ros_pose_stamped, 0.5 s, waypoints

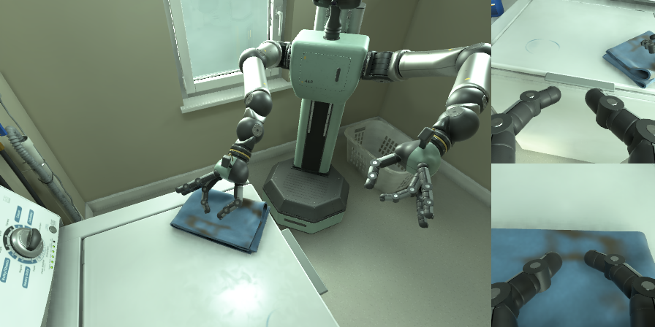R 927 -126 970, 84 -10 -53, 0 -98 19, 19, tips 0 -19 145, 23 103 129, 0 18 147, -23 102 129. L 827 235 1086, 73 -56 -38, -61 -79 0, 22, tips 0 20 145, 23 -103 129, 0 -19 147, -23 -101 131. Camera 1307 128 1537, -68 -29 -67, -37 93 -3
right_pose: {position: {x: 0.9266, y: -0.1259, z: 0.9699}, orientation: {x: 0.874, y: 0.045, z: 0.476, w: 0.084}}
right_gripper: {position: 0.0194}
right_thumb: {thumb_x: 0.0000, thumb_y: -0.0194, thumb_z: 0.1447}
right_index: {index_x: 0.0230, index_y: 0.1027, index_z: 0.1291}
right_middle: {middle_x: 0.0000, middle_y: 0.0178, middle_z: 0.1466}
right_ring: {ring_x: -0.0230, ring_y: 0.1024, ring_z: 0.1292}
left_pose: {position: {x: 0.8271, y: 0.2355, z: 1.0862}, orientation: {x: 0.786, y: -0.268, z: 0.528, w: 0.178}}
left_gripper: {position: 0.0217}
left_thumb: {thumb_x: 0.0000, thumb_y: 0.0205, thumb_z: 0.1451}
left_index: {index_x: 0.0230, index_y: -0.1028, index_z: 0.1289}
left_middle: {middle_x: 0.0000, middle_y: -0.0189, middle_z: 0.1465}
left_ring: {ring_x: -0.0230, ring_y: -0.1007, ring_z: 0.1310}

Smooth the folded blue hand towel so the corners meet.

right_pose: {position: {x: 0.9310, y: -0.1361, z: 0.9445}, orientation: {x: 0.875, y: 0.045, z: 0.475, w: 0.084}}
right_gripper: {position: 0.0201}
right_thumb: {thumb_x: 0.0000, thumb_y: -0.0193, thumb_z: 0.1446}
right_index: {index_x: 0.0230, index_y: 0.1029, index_z: 0.1292}
right_middle: {middle_x: 0.0000, middle_y: 0.0183, middle_z: 0.1467}
right_ring: {ring_x: -0.0230, ring_y: 0.1024, ring_z: 0.1288}
left_pose: {position: {x: 0.8272, y: 0.2353, z: 1.0862}, orientation: {x: 0.786, y: -0.268, z: 0.528, w: 0.178}}
left_gripper: {position: 0.0220}
left_thumb: {thumb_x: 0.0000, thumb_y: 0.0208, thumb_z: 0.1452}
left_index: {index_x: 0.0230, index_y: -0.1024, index_z: 0.1283}
left_middle: {middle_x: 0.0000, middle_y: -0.0194, middle_z: 0.1472}
left_ring: {ring_x: -0.0230, ring_y: -0.1036, ring_z: 0.1280}
